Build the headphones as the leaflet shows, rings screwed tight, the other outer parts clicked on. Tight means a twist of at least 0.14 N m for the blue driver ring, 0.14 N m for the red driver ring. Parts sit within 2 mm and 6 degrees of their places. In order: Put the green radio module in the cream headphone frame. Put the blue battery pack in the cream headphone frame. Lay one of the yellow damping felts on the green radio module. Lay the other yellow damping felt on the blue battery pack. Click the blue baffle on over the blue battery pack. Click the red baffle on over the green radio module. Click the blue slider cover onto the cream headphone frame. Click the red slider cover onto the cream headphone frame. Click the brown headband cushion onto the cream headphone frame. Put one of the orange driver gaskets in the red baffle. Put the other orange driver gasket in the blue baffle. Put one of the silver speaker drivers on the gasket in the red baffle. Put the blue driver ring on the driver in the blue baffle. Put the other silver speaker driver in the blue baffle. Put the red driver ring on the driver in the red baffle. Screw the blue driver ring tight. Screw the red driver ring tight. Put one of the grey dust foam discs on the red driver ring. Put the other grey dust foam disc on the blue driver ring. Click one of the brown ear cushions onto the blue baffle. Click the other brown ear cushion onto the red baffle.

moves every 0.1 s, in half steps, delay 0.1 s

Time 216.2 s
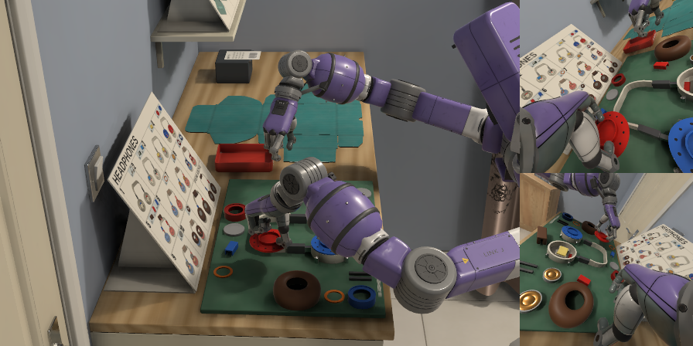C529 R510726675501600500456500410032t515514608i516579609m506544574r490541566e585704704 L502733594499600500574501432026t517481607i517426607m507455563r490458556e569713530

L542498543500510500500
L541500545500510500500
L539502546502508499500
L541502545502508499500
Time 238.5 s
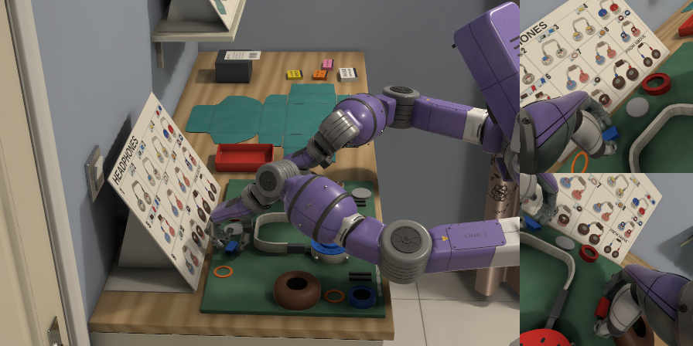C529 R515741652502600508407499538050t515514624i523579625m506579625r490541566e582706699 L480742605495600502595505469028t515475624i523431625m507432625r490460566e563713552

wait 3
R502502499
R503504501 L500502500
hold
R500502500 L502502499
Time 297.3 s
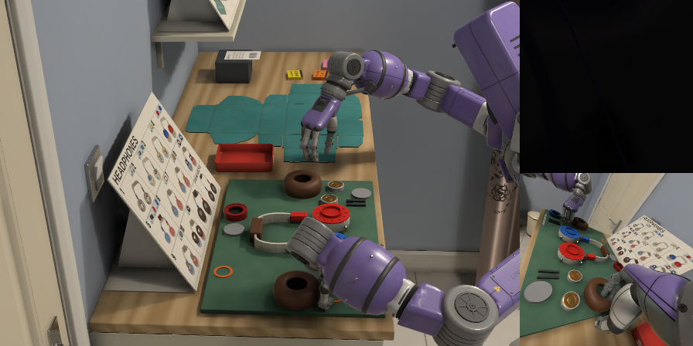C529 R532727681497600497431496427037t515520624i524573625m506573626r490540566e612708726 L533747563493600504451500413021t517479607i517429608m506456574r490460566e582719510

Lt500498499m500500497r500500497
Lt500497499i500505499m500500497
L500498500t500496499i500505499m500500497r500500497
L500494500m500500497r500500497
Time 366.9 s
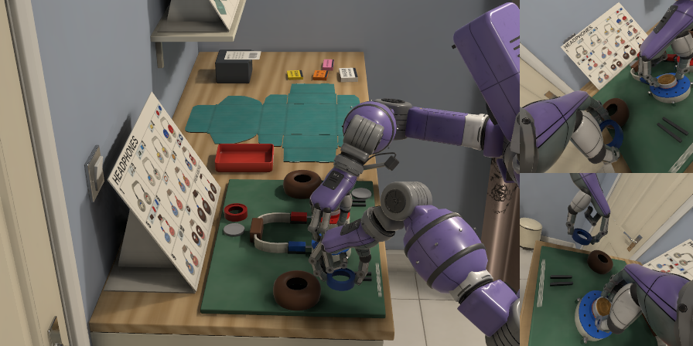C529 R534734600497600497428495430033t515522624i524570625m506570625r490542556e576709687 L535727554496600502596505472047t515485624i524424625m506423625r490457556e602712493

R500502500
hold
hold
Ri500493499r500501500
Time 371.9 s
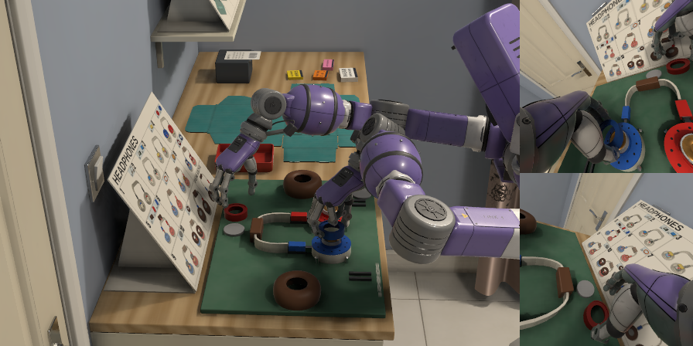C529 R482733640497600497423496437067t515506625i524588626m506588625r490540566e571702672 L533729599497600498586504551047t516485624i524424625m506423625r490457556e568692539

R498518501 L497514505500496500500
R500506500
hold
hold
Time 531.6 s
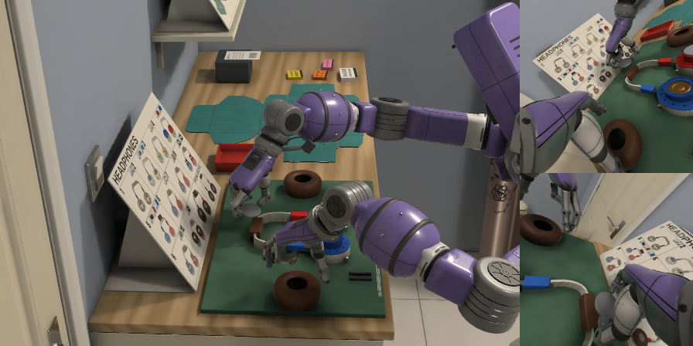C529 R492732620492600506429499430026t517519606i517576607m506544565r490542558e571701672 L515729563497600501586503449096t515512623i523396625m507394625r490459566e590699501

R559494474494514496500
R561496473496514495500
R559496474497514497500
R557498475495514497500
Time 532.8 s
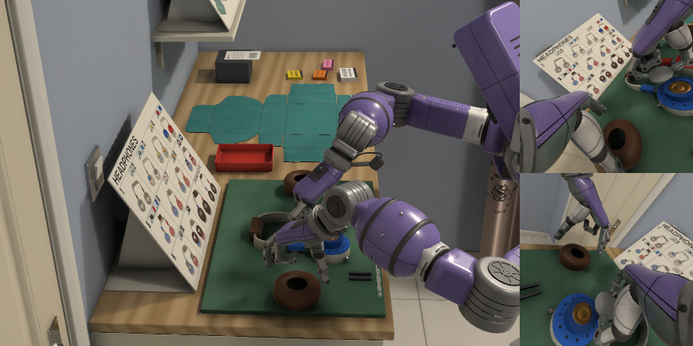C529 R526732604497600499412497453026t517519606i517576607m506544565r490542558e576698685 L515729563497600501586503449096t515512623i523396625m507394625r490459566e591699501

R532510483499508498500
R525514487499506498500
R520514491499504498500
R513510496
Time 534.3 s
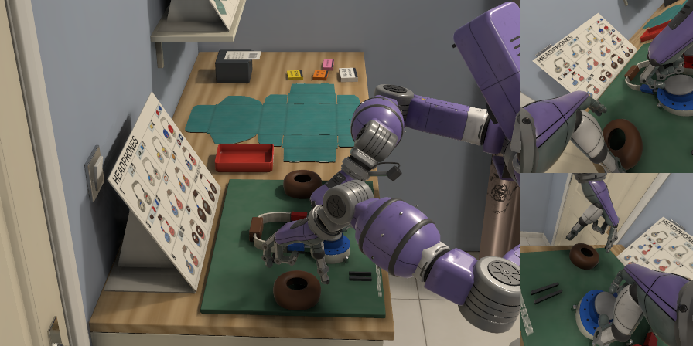C529 R533735601497600497409497460026t517519606i517576607m506544565r490542558e575699685 L515729563497600501586503449096t515512623i523396625m507394625r490459566e591699501

R498502501
hold
R500502500
hold
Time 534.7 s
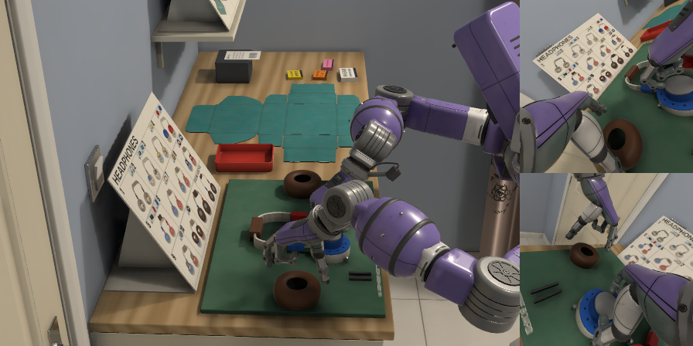C529 R533736601498600497409497460026t517519606i517576607m506544565r490542558e575700685 L515729563497600501586503449096t515512623i523396625m507394625r490459566e591699501

R501502502
R500502500
R500502500e501496502
hold
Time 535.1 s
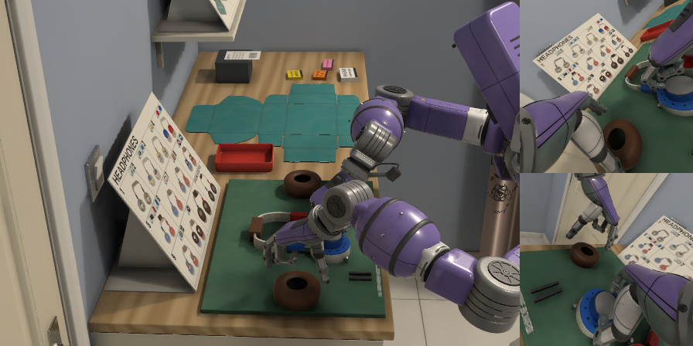C529 R533736601498600497409497460026t517519606i517576607m506544565r490542558e575700685 L515729563497600501586503449096t515512623i523396625m507394625r490459566e591699501

hold
hold
hold
L500502500
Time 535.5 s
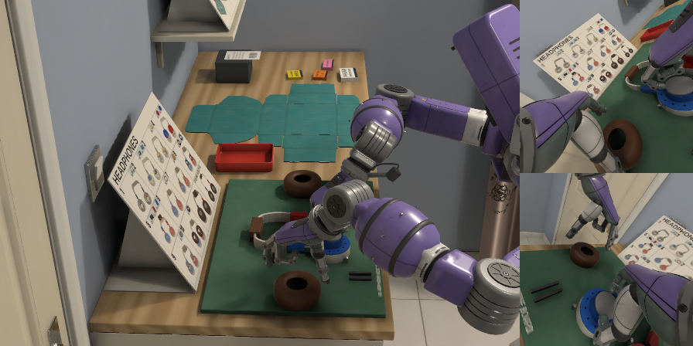C529 R533736601498600497409497460026t517519606i517576607m506544565r490542558e575699685 L515729563497600501586503449096t515512623i523396625m507394625r490459566e590699501

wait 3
Rt500502500i500498500
R499500498t500501500i500499500
Rt499499500i500501500
Rt499498501i500502500
Rt500497501i500503501
Rt500496502i499503502
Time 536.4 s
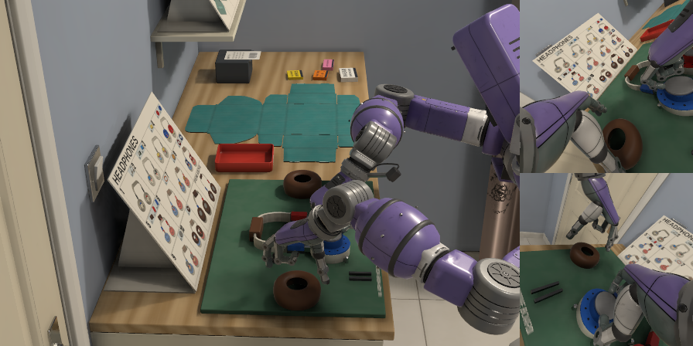C529 R533736601498600497409497460027t516518606i517576607m506544565r490542558e575699685 L515730563497600501586503449096t515512623i523396625m507394625r490459566e590700501

hold
Rt500496502
Rt500496502
hold
Rt500496502
hold
R501502502t500495501
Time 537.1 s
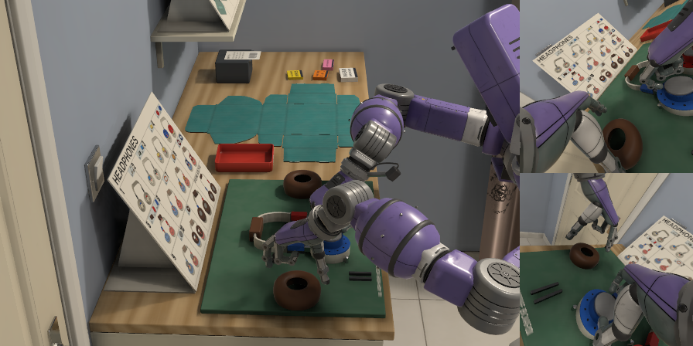C529 R533735600498600497409497460030t516516608i516580609m506544565r490542558e575699685 L515730563497600501586503449096t515512623i523396625m507394625r490459566e590700501

R501500502
R501498502t500496501
R502494499t500501500m500499505r500499504
R502490499m500500506r500499505
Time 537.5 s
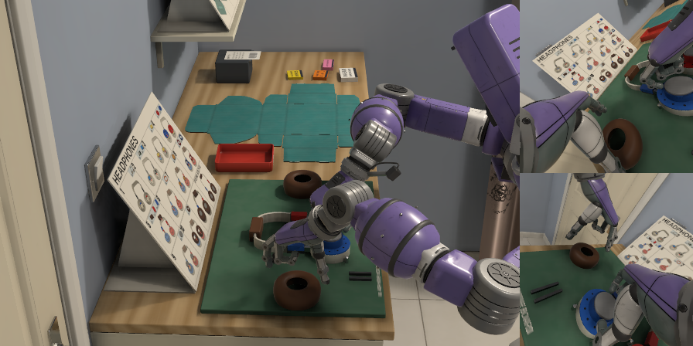C529 R533735601498600497409497460035t516512609i516580609m506544565r490542558e575699685 L515730563497600501586503449096t515512623i523396625m507394625r490459566e590700501

R502490499m500500506r500499506
R500492500m500500505r500499505
R500496500
hold
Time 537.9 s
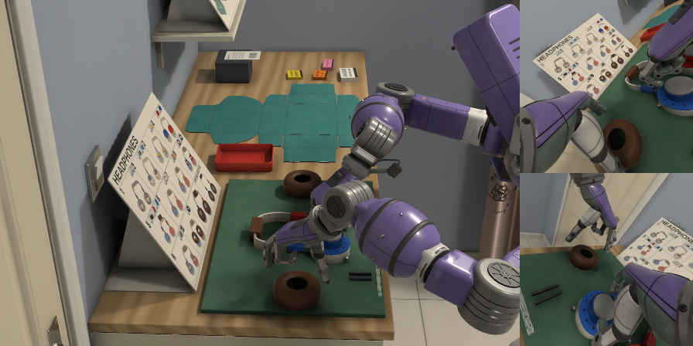C529 R534733601498600497409497460033t516514609i516580609m506544572r490540565e575698685 L515730563497600501586503449096t515512623i523396625m507394625r490459566e590700501

Rm500500501
Rm500500501
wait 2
Rt500505497i500495498
Rt501511497i501490498
R499502503502500499500t501512498i501489499
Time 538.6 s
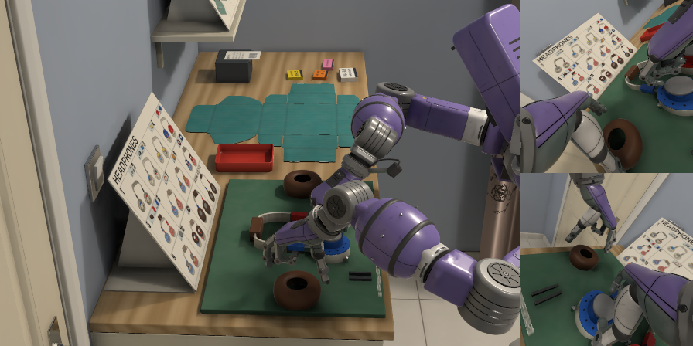C529 R534733601498600497409497460029t516516608i516577608m506544574r490540566e575698685 L515730563497600501586503449096t515512623i523396625m507394625r490459566e590700501

Rt501511500i501489500
R498504501502500499500t501507500i501495500
R498504501i501495500
R498506501t500503500i500496500
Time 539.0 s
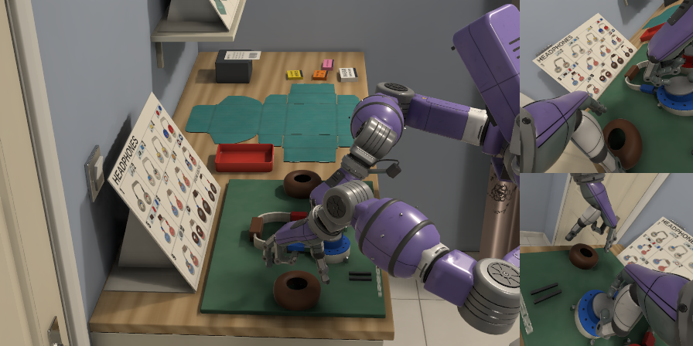C529 R533734601498600498409498460011t517529607i517566608m506544574r490540566e575698685 L515730563497600501586503449096t515512623i523396625m507394625r490459566e590700501

R500506500t499495499i500498499
R500506500t500499499i501495498m500500498r500500499
Rt500501500i500499500m499500500r500500501
R498502501m500500501
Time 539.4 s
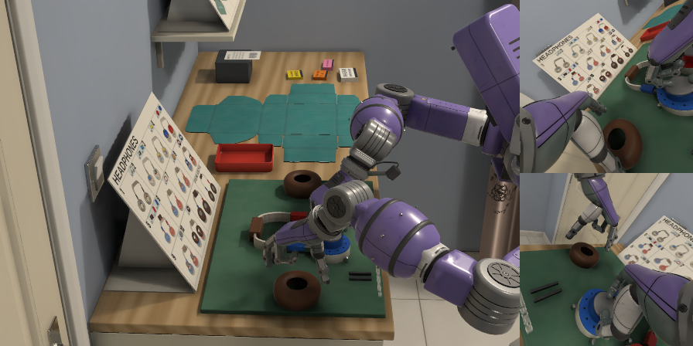C529 R533735601498600498409498460010t517528606i518561607m506543573r490540565e575699685 L515730563497600501586503449096t515512623i523396625m507394625r490459566e590700501

R500502500m500500501r500500501
R500504500t500502499i500497499m500500499r500500499
Rt501505498i501494498m500500497r500500497
R498506501t501506497i501493497m500500497
Rt501504499i501497499m500500497r500500497
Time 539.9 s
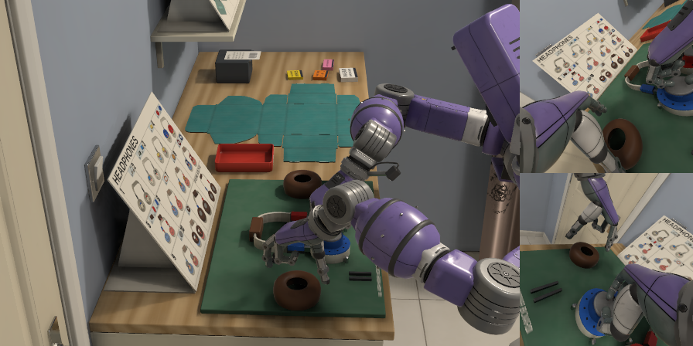C529 R533735601498600498409498460004t517532605i518559607m506543573r490540565e575699685 L515730563497600501586503449096t515512623i523396625m507394625r490459566e590700501

R500504500t500501500i500501500m500500497r500500497
R502504499t500499502i500503502m500500497r500500497
R502506499t500498502i499503502m500500497r500500497
R500508500t500497502i499503502m500501498r500501498
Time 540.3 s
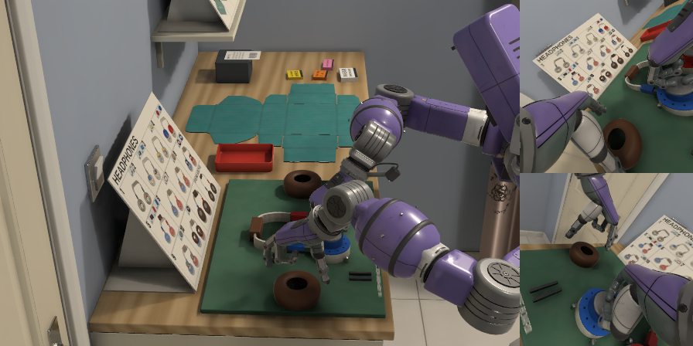C529 R533736601498600498409498460000t518536604i519557605m506543569r490540561e575699685 L515729563497600501586503449096t515512623i523396625m507394625r490459566e590700501

R500510500i499503502m500501500r500501500
Ri499504502m500500502r500501501
R500512500t500497502m500500503r500500502
Rr500500502
Rm500500502r500500502
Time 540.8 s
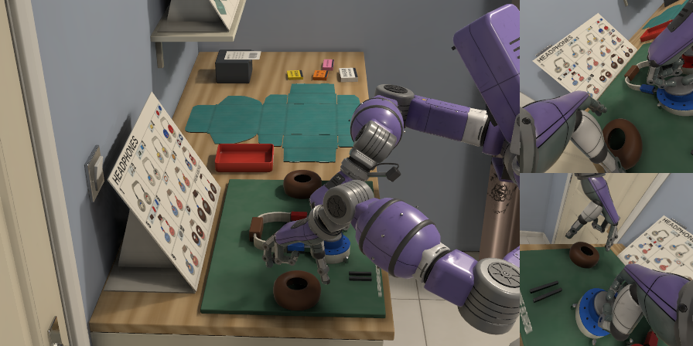C529 R533736601498600498409497460000t518536604i519558605m506544569r490541561e575700685 L515729563497600501586503449096t515512623i523396625m507394625r490459566e590700501

Rm500500502r500500502
Rt500497502m500500502
hold
Rm500500501r500500501
R500504500m500500501
R500492500 L498502501
R499476503t500497502
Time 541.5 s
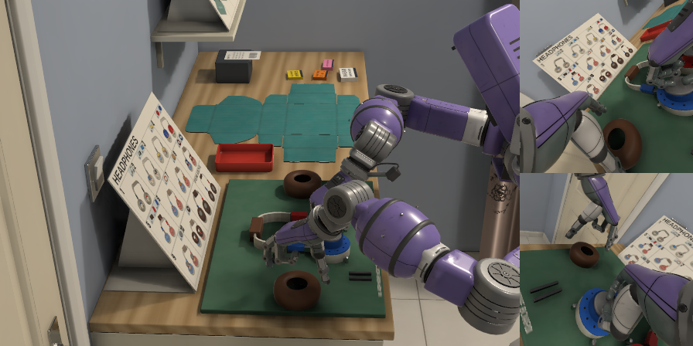C529 R533736601498600498409498460001t518535605i518559606m506543572r490541564e575699685 L515730563497600501586503449096t515512623i523396625m507394625r490459566e590700501

R499460511 L500504500
R499462528i500501501m500500502r500499502
R500500500 L500500500
hold
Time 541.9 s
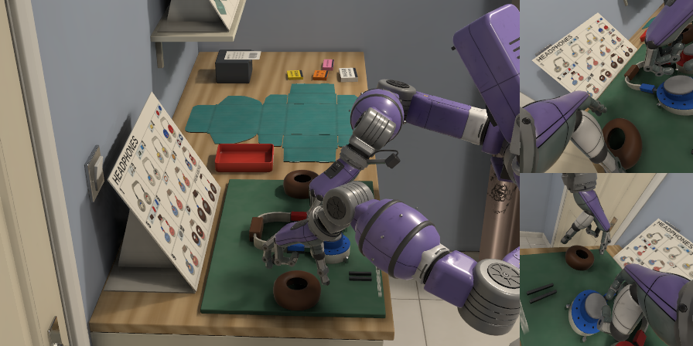C529 R533729604498600498408497460005t518532606i518561608m506543573r490540565e576697686 L515730563497600501586503449096t515512623i523396625m507394625r490459566e590700501

hold
hold
hold
hold
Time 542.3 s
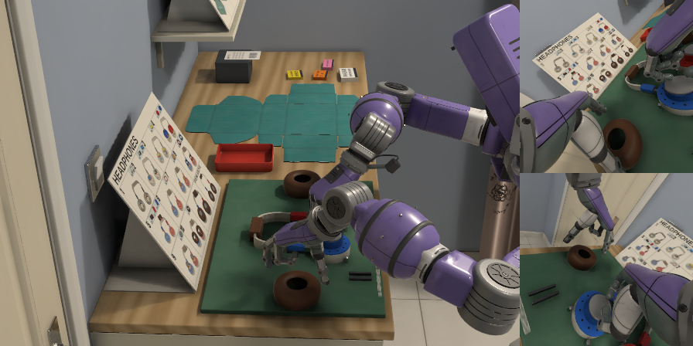C529 R533731602498600498409498460005t518532606i518562608m506543574r490540566e575698685 L515730563497600501586503449096t515512623i523396625m507394625r490459566e590700501

Rt500498502i500502502m500500501
Rt500492510i498512512m499500512
Rt500476518i501527518m498514535
Rt501466516i505537513m499544547
Rt500468508i506528504m500556538
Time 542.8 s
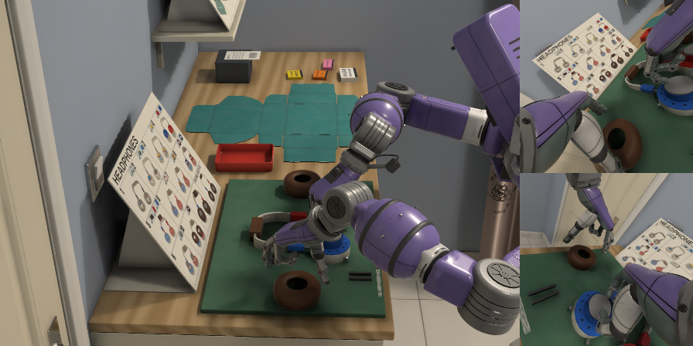C529 R533731602498600498409498460020t518524616i517575621m506544588r490540566e575698685 L515730563497600501586503449096t515512623i523396625m507394625r490459566e590700501

Rt498479500i505514499m502544516
Rt497489498i502505499m502522502
Ri501503499m501512499
Rt499497499i501503499
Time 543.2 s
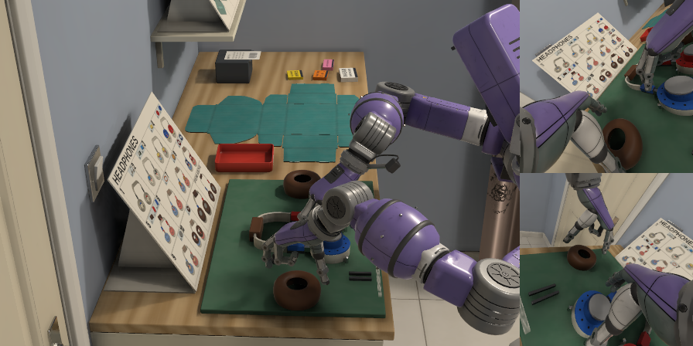C529 R533731602498600498409498460095t517491624i523603625m506599625r490540566e575698685 L515730563497600501586503449096t515512623i523396625m507394625r490459566e590700501

hold
Rt500499500i500501500
hold
hold
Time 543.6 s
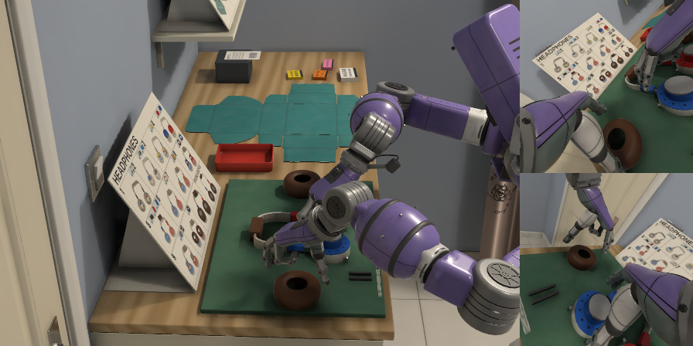C529 R533731602498600498409498460096t515487623i524606624m507606625r490540566e575698685 L515730563497600501586503449096t515512623i523396625m507394625r490459566e590700501

R499494511
R497486524 L500502500
R496482537
R496484544 L501504502
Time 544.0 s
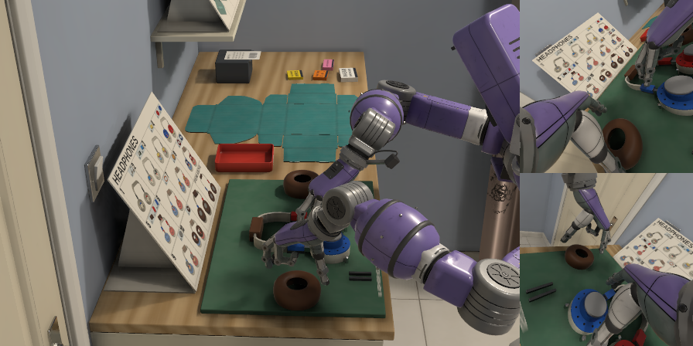C529 R533730605498600498409498460096t515488623i524606624m507606625r490540566e576697687 L515730563497600501586503449096t515512623i523396625m507394625r490459566e590700501

R492490553 L501506502
R491494560 L498506501
R489498567e527504550 L498506501
R488498571 L500506500
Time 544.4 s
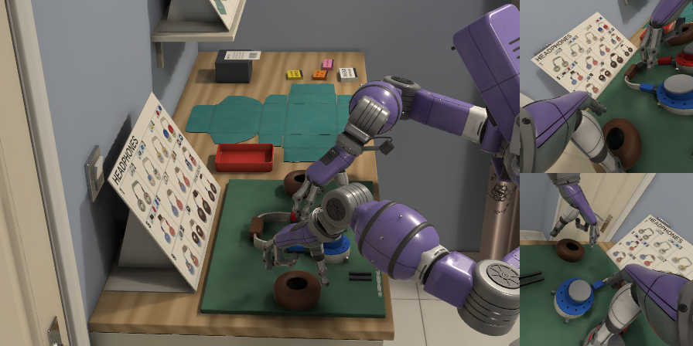C529 R531728616498600498409498460096t515488623i524606624m506606625r490540566e580698695 L514731564497600501586503449096t515512623i523396625m507394625r490459566e590700501

R486500578 L502506499
R485502581502500499500 L500508500
R483500582 L500506500
R481502582e535506543 L500506500
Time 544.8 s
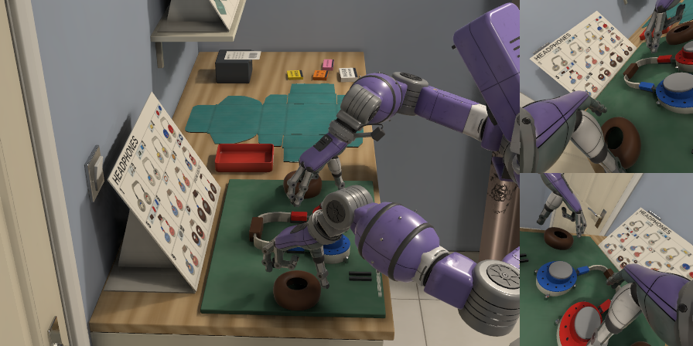C529 R528728633498600499409498460096t515488623i524606624m506606625r490540566e587700705 L514732564497600501586503449096t515512623i523396625m507394625r490459566e590700501

R483504582 L500506500
R485506581 L500506500499498498500
R484506579 L498504501
R485508575 L498506501
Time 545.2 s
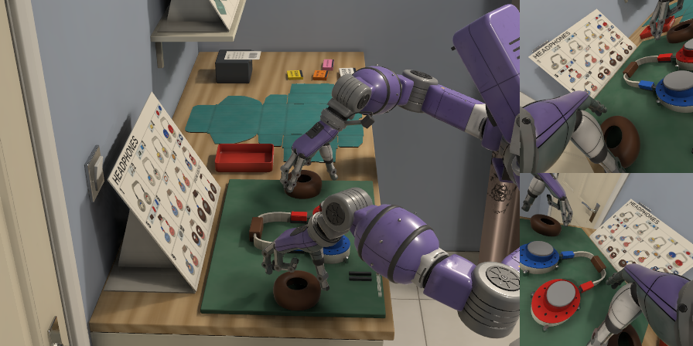C529 R525729650498600499409498460096t515488623i524606624m506606625r490540566e594702714 L514734563498600501586502449096t515512623i523396625m507394625r490459566e590701501

R488508571 L500506500
R491508566 L500506500
R489510556e523502518 L500504500
R490516546
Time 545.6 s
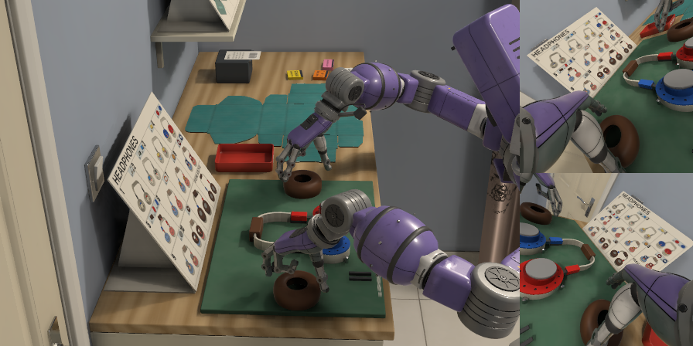C529 R523730664498600499409498460096t515488623i524606624m506606625r490540566e600705719 L514735564498600501586502449096t515512623i523396625m507394625r490459566e590701501

R492524528 L500502500
R494528508 L500502500
R498520501 L500502500
hold
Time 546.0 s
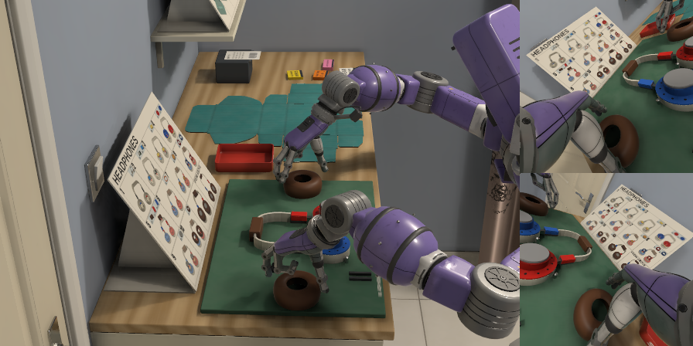C529 R521735669498600499409498459096t515488623i524606624m506606625r490540566e603706721 L514735564498600501586502449096t515512623i523396625m507394625r490459566e590702501

hold
R500500500
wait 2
R500502500 L500502500
R500504500 L500504500
R500506500 L500506500
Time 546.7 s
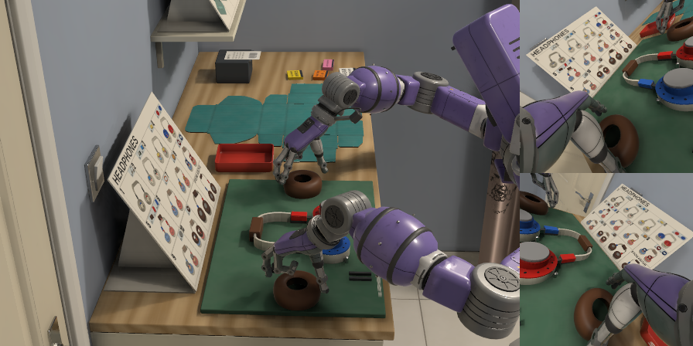C529 R521735669498600499409498460096t515488623i524606624m506606625r490540566e603707721 L514735564498600501586502449096t515512623i523396625m507394625r490459566e590702501

R500508500 L500508500
R500510500 L500512500
R500512500 L500512500
R499512498 L498512501
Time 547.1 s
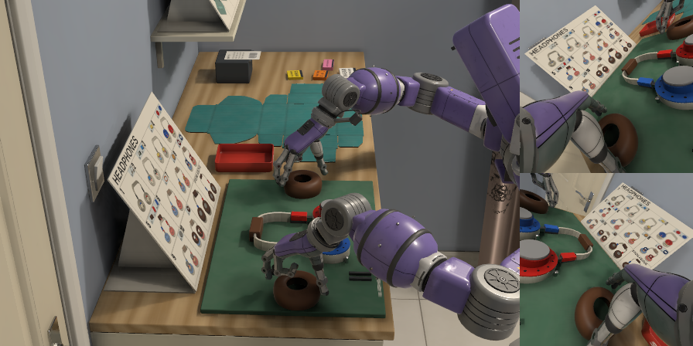C529 R521737669498600499409498460096t515488623i524606624m506606625r490540566e603707721 L514737564498600501586502449096t515512623i523396625m507394625r490459566e590702501

R499512498 L497512499
R500512500 L497512499
R500512500 L500510500
R500510500 L500510500
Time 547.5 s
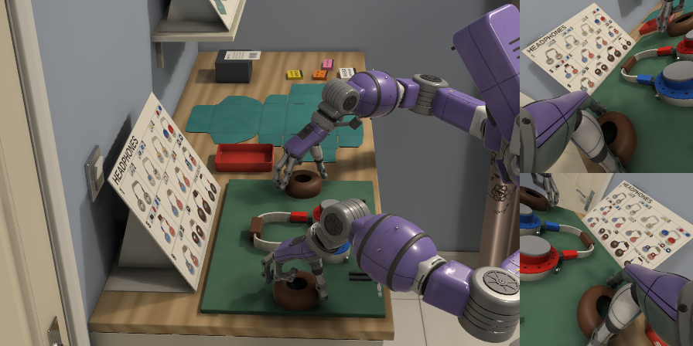C529 R521739669498600499409498460096t515488623i524606624m506606625r490540566e603708721 L514740564498600501586502449096t515512623i523396625m507394625r490459566e590703501

R500508500 L500508500
R501506502
L500502500
hold
